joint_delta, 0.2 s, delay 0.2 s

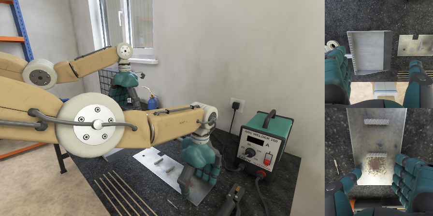R joints 55 21 28 19 -83 -5, 676 -350 26, 1 0 -100, 100 0 1, 83, tips 0 -59 180, 43 50 183, 14 50 183, -14 50 183, -43 50 183. L joints 67 0 49 10 -110 110, 673 69 213, 0 0 -100, 0 -100 0, 156, tips 0 97 180, 43 -93 183, 14 -93 183, -14 -93 183, -43 -93 183. Torso joints 527. Camera 275 -569 474, 67 66 -34, 70 -71 1

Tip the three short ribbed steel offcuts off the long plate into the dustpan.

R494499525494484507485t500523498i500492499m500492499r500492499l500492499 L499500503500498500500
